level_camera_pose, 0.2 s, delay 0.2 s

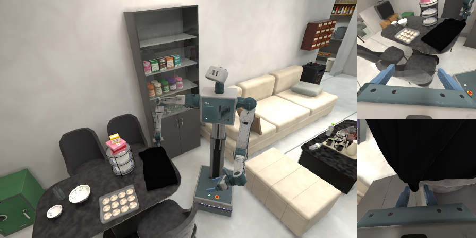R -339 1370 1578, -14 92 36, -96 -4 -29, 35. L 141 1063 775, -79 56 23, 45 29 85, 110. Camera 2162, -4 55 83, 100 8 0
R415842644486592536404496471035 L535766444421556523545529585110

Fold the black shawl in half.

R415845644486593533404496471035 L535766444421556523545529584110
